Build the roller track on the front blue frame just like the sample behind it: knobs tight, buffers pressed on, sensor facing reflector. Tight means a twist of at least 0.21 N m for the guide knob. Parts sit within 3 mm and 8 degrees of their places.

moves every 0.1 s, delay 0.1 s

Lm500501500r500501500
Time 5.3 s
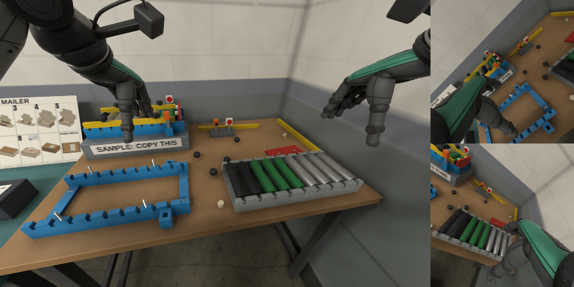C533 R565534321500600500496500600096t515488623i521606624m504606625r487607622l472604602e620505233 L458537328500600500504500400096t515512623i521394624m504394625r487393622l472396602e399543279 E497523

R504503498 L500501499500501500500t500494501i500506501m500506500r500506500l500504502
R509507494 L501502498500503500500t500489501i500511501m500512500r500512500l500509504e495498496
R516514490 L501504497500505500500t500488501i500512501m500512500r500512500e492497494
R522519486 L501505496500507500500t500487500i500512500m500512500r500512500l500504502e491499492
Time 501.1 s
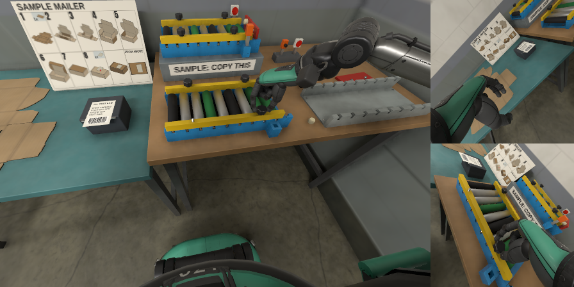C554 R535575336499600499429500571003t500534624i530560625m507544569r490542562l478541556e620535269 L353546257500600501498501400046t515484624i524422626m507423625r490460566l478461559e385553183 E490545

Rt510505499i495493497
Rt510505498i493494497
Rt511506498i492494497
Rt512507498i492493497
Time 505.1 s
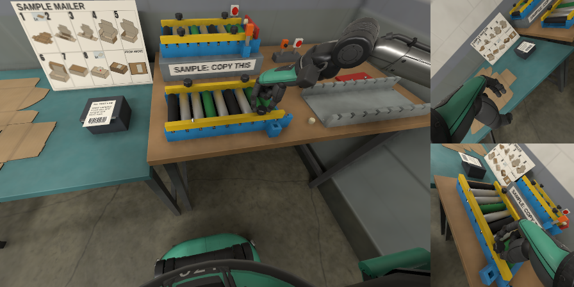C554 R535575336499600499429500571004t501533625i530561626m507544569r490542562l478541556e620535269 L353546257500600501498501400046t515484624i524422626m507423625r490460566l478461559e385553183 E490545

Rt511506498i494494497
Rt512506498i493493497
Rt512507498i492493497
Rt512508497i492492497
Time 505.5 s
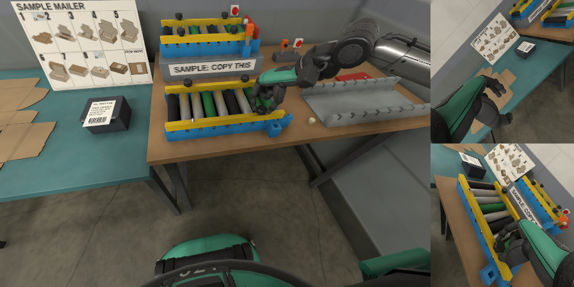C554 R535576336499600499429500571010t506529625i524565626m507544569r490542562l478541556e620535269 L353546257500600501498501400046t515484624i524422626m507423625r490460566l478461559e385553183 E490545

Rt511510497i493490497
Rt509511497
Rt504500500i498500500
Rt502497500i499503500
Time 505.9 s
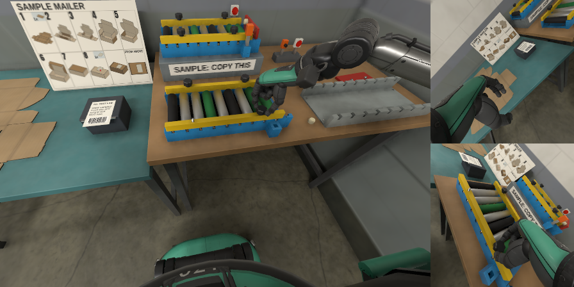C554 R535576336499600499429500571013t516527625i515567626m507544569r490542562l478541556e620535269 L353546257500600501498501400046t515484624i524422626m507423625r490460566l478461559e385553183 E490545

Rt501496500i499504500
Rt497497500i504503500
Rt489500500i511500500
Rt483505500i516495500
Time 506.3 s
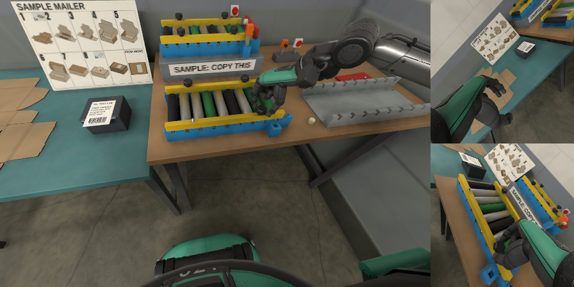C554 R535576336499600499429500571019t515523625i517571626m507544569r490542562l478541556e620535269 L353546257500600501498501400046t515484624i524422626m507423625r490460566l478461559e385553183 E490545

Rt484508499i514492499
Rt493509499i507491499
Rt502510500i499491499
Rt507511499i494490498
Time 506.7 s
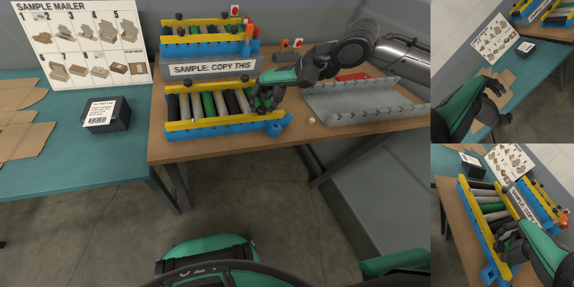C554 R535576336499600499429500571007t499532624i532562625m507544569r490542562l478541556e620535269 L353546257500600501498501400046t515484624i524422626m507423625r490460566l478461559e385553183 E490545

Rt509507500i494492498
hold
Rt510505500i495493498
Rt510506499i494494498
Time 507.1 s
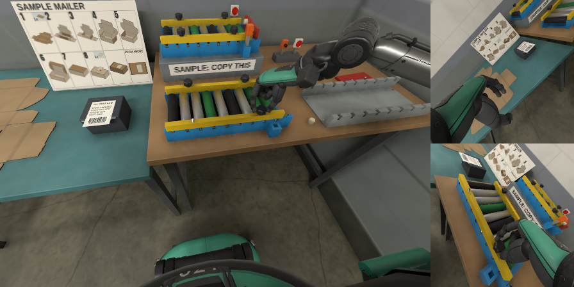C554 R535575336499600499429500571005t502533625i530561625m507544569r490542562l478541556e620535269 L353546257500600501498501400046t515484624i524422626m507423625r490460566l478461559e385553183 E490545

Rt511506498i492494497
Rt512507497i492493497
Rt512508497i492492497
Rt511509497i494491497
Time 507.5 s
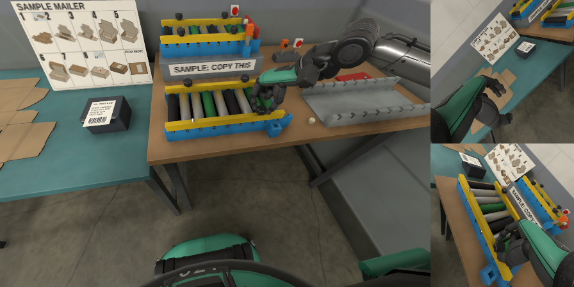C554 R535576336499600499429500571011t509529625i522565626m507544569r490542562l478541556e620535269 L353546257500600501498501400046t515484624i524422626m507423625r490460566l478461559e385553183 E490545

Rt510510497i496490497
Rt505501500i497500500
Rt503498500i498502500
R500500499t502496500i499504500
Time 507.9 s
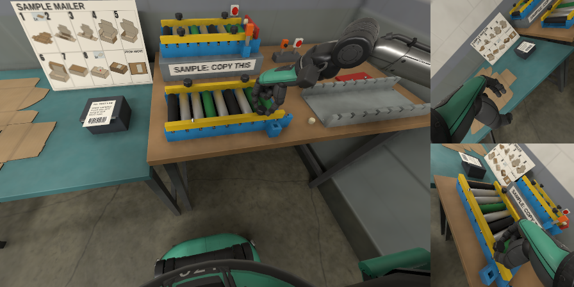C554 R535576336499600499429500571014t516526625i515567626m507544569r490542562l478541556e620535269 L353546257500600501498501400046t515484624i524422626m507423625r490460566l478461559e385553183 E490545

Rt499497500i501503500
Rt492499500i508501500
Rt485503500i514497500
Rt483507500i515493500
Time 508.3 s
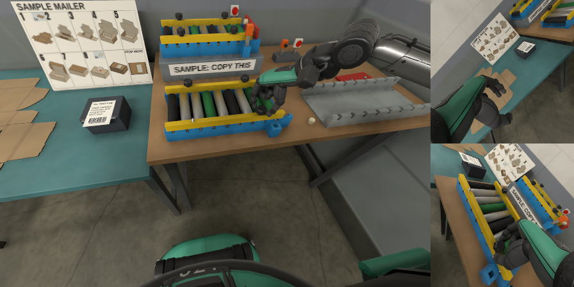C554 R535576336499600499429500571019t512524625i520570626m507544569r490542562l478541556e620535269 L353546257500600501498501400046t515484624i524422626m507423625r490460566l478461559e385553183 E490545

Rt489509499i510492499
Rt498510499i502491499
Rt506511499i496490498
Rt508510499i493490498
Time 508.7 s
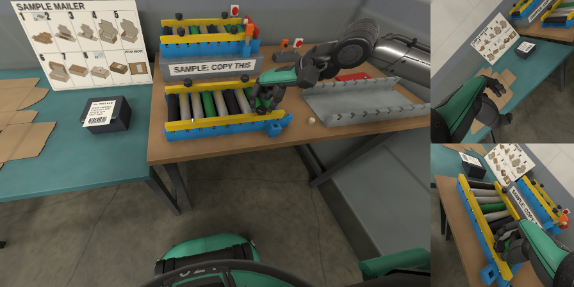C554 R535576336499600499429500571004t500533624i532561625m507544569r490542562l478541556e620535269 L353546257500600501498501400046t515484624i524422626m507423625r490460566l478461559e385553183 E490545

Rt509506500i495493498
Ri495493498
Rt509505500
Rt509506499i494493497
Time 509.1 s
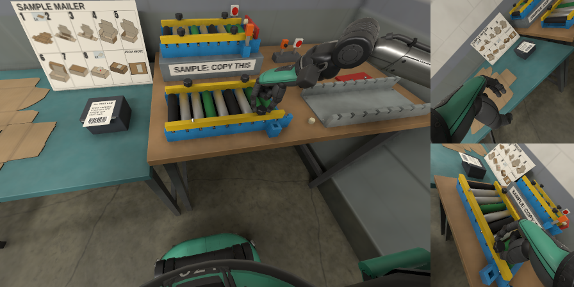C554 R535575336499600499429500571005t502533625i529561626m507544569r490542562l478541556e620535269 L353546257500600501498501400046t515484624i524422626m507423625r490460566l478461559e385553183 E490545

Rt509506498i494493497
Rt510507498i494493497
Rt510507498i495493497
Ri495492497
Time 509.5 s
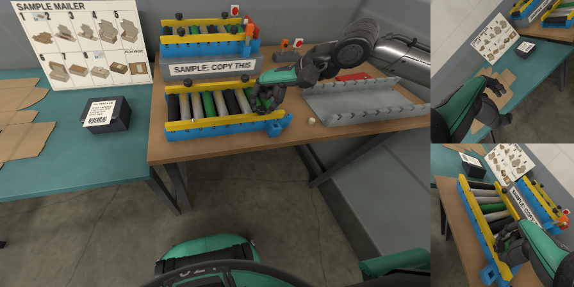C554 R535576336499600499429500571009t506530624i525564626m507544569r490542562l478541556e620535269 L353546257500600501498501400046t515484624i524422626m507423625r490460566l478461559e385553183 E490545

Rt508509498
Rt500499500i499501500
Rt499497500i502503500
Rt498497500i502503500
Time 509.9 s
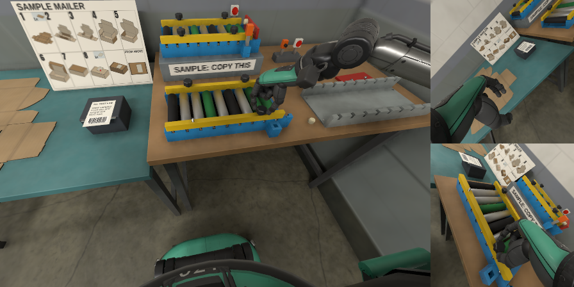C554 R535576336499600499429500571013t508528625i522567626m507544569r490542562l478541556e620535269 L353546257500600501498501400046t515484624i524422626m507423625r490460566l478461559e385553183 E490545

Rt496499500i504501500
Rt493502500i506498500
Rt491505500i508495500
Rt493506500i507495500
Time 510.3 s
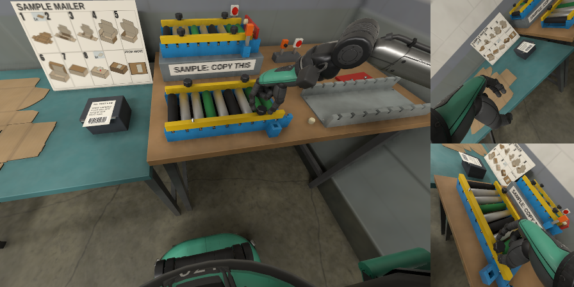C554 R535576336499600499429500571014t503527625i528567626m507544569r490542562l478541556e620535269 L353546257500600501498501400046t515484624i524422626m507423625r490460566l478461559e385553183 E490545

Rt499507499i502494499
Rt505509499i496492498
Rt508510499i493489498
Rt509506500i494492498
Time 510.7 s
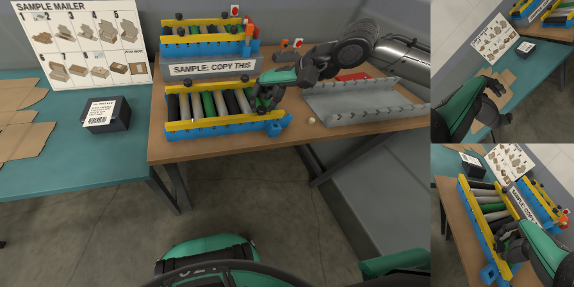C554 R535576336499600499429500571003t500534624i531561625m507544569r490542562l478541556e620535269 L353546257500600501498501400046t515484624i524422626m507423625r490460566l478461559e385553183 E490545

hold
hold
hold
Rt508506500
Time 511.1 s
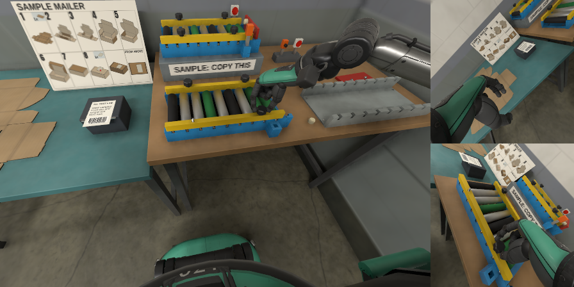C554 R535576336499600499429500571004t501534624i530561626m507544569r490542562l478541556e620535269 L353546257500600501498501400046t515484624i524422626m507423625r490460566l478461559e385553183 E490545

Ri496492498
hold
hold
Rt508506499
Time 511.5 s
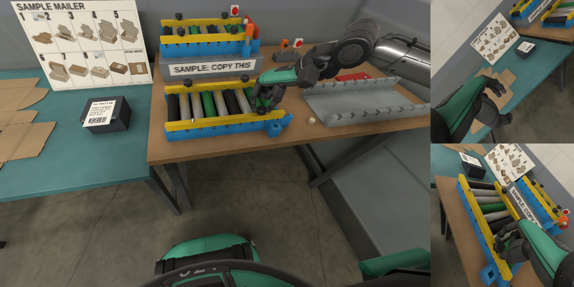C554 R535576336499600499429500571005t501533624i529562626m507544569r490542562l478541556e620535269 L353546257500600501498501400046t515484624i524422626m507423625r490460566l478461559e385553183 E490545

Rt506508499i496491497
Rt503504499i498495498
Rt499499500i502501499
Rt498497500i503503500
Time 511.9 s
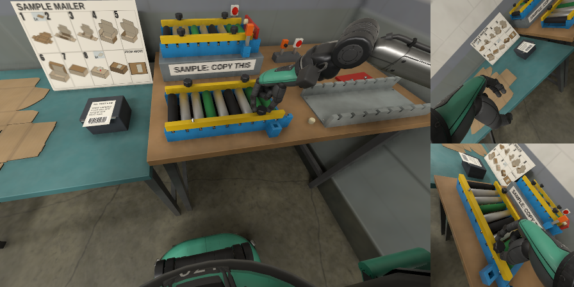C554 R535576336499600499429500571005t501533624i529562626m507544569r490542562l478541556e620535269 L353546257500600501498501400046t515484624i524422626m507423625r490460566l478461559e385553183 E490545

Rt501495500i500504500
Rt507493500i493506500
Rt513493500i488506500
Rt514495500i487505500
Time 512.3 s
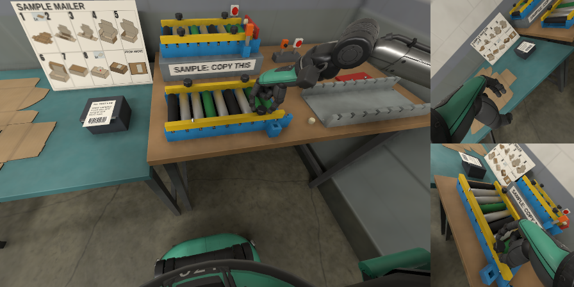C554 R535576336499600499429500571014t504527624i526568626m507544569r490542562l478541556e620535269 L353546257500600501498501400046t515484624i524422626m507423625r490460566l478461559e385553183 E490545

Rt499501500i501499500
Rt502499500i497500500m500499504r500499503l500500501
Rt502498500i496500500m500499505r500498504l500500502
hold
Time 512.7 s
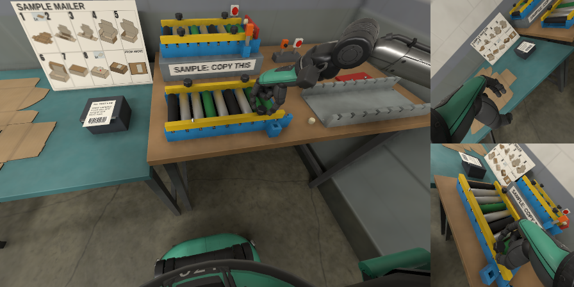C554 R535576336499600499429500571017t511525624i520570626m507544571r490541564l478541556e620535269 L353546257500600501498501400046t515484624i524422626m507423625r490460566l478461559e385553183 E490545

R500497500500494500500l501498503
R499494500501487500500t501500500
R499492500501483500500l500499501
R500491499500482500500
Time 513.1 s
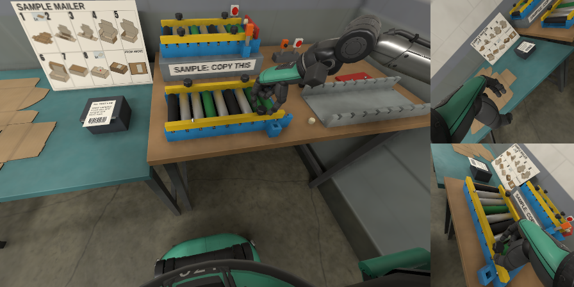C554 R535574336500600500421500561019t515523624i515571626m507543574r490540566l479539559e620535269 L353546257500600501498501400046t515484624i524422626m507423625r490460566l478461559e385553183 E490545

R500491499500483500500
R500492500500483500500
R500494500500488500500
hold
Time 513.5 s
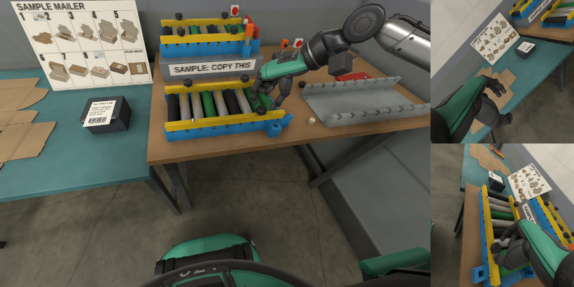C554 R535570336500600500408500539019t515523624i515571626m507543574r490540566l478539559e619535272 L353546257500600501498501400046t515484624i524422626m507423625r490460566l478461559e385553183 E490545

hold
hold
Rt500497501i500504501m499500503
Rt500488502i502514502m499500515
Rt500480501i504523501m498516538
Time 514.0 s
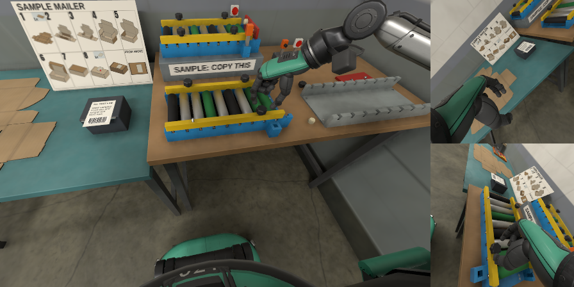C554 R535570336500600500407500538022t515521625i515573626m506543576r490540566l478539559e618535272 L353546257500600501498501400046t515484624i524422626m507423625r490460566l478461559e385553183 E490545

R500500500t500471498i505526498m498548546
Ri506520497m501559533
Rt500486498m502545512
Rt500494499i503505499m502522501
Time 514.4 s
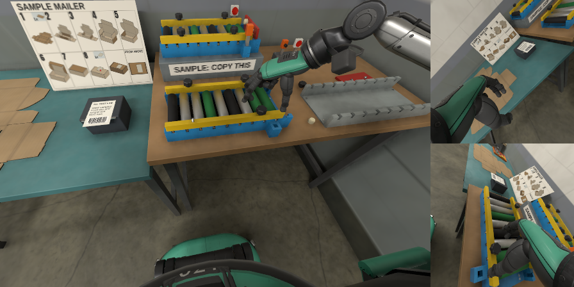C554 R535570336500600500407500538091t515492624i522603625m505594626r490540566l478539559e618536273 L353546257500600501498501400046t515484624i524422626m507423625r490460566l478461559e385553183 E490545

Rm501507499
Rt500501500i501498500m500499499
R500502500t500507501i500493500m500492499
R500504500t500512501i500489500m500488500
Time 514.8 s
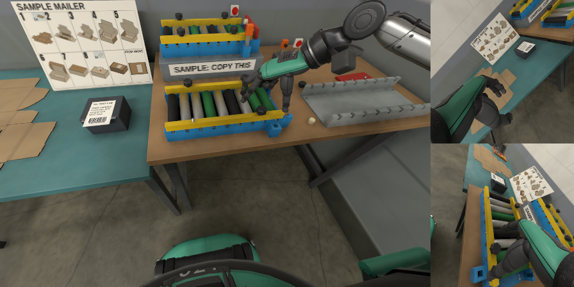C554 R535570336500600500407500538096t515490623i524602626m506604625r490540566l478539559e618536273 L353546257500600501498501400046t515484624i524422626m507423625r490460566l478461559e385553183 E490545

R500506500t500514500i500491499m500487500
R500506500t500512500i500490499m500487500
R500505500t500512500i500488500m500488500
R500505500t500514500i500486500m500488500
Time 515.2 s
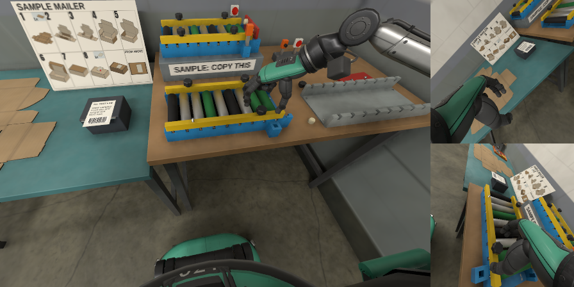C554 R535573336500600500407500538067t515506624i523588625m506587625r490540566l478539559e618536272 L353546257500600501498501400046t515484624i524422626m507423625r490460566l478461559e385553183 E490545

R501506500t500503500i500498500m500499500
R501506500t500507500i500498500m500498500r500500499
Rt500501500i500497500m500496500r500501500
Rt500503500m500495500
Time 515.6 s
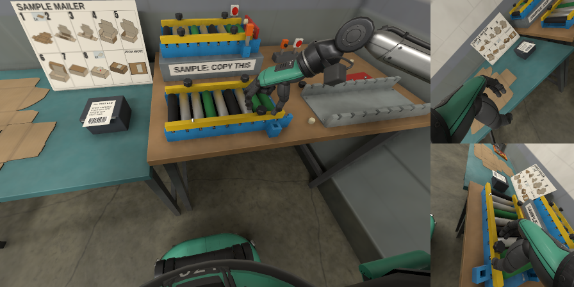C554 R535575336500600500407500538051t515515624i523581625m506581625r490540566l478539559e619536272 L353546257500600501498501400046t515484624i524422626m507423625r490460566l478461559e385553183 E490545

Rt500502500i500496500m500495500r500500501
Rt500506499m500498499r500500499l501500500
R500500500t500501500m500499500r500499500
Rt500504500i500496500m500496500
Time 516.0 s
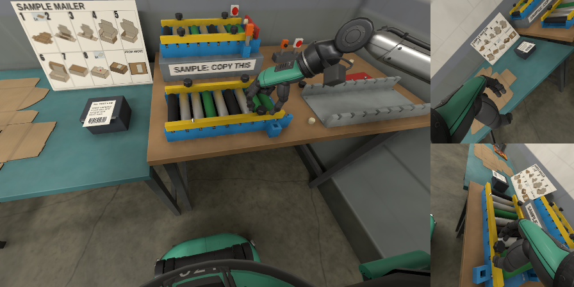C554 R535575336500600500407500538041t515519624i523576625m506575625r490540566l479539559e619536272 L353546257500600501498501400046t515484624i524422626m507423625r490460566l478461559e385553183 E490545

Ri500496500r500500501
Rt500504500i500496500m500496500
Rt500504500i500496500m500496500
Ri500496500m500496500
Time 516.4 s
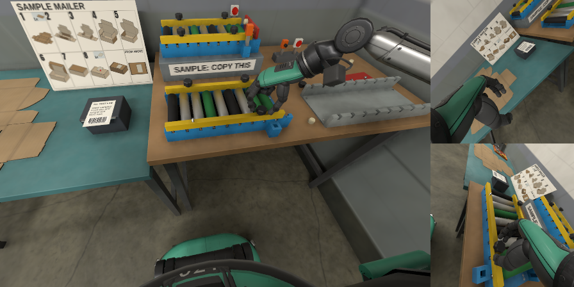C554 R535576336500600500407500538034t515522624i523572625m506571625r490540566l479539559e619536272 L353546257500600501498501400046t515484624i524422626m507423625r490460566l478461559e385553183 E490545

Rt500503500i500496500m500496500
Rt500504500i500496500m500496500
Ri500496500m500496500
Rt500499500i500496500m500498500
Rt501509498i500496499m500496499r500500499
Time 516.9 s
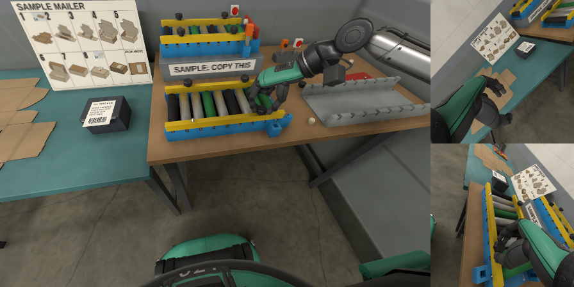C554 R535575336500600500407500538026t515525624i524566626m506566625r490540566l479539559e619536272 L353546257500600501498501400046t515484624i524422626m507423625r490460566l478461559e385553183 E490545

Rt502521493i499491497m500491496r500500497l500500498
Rt503532488i498486495m499486494
Rm499486494r500500497l501500497
Rt503531488i498485495m499485493r500500497
Rl501500498
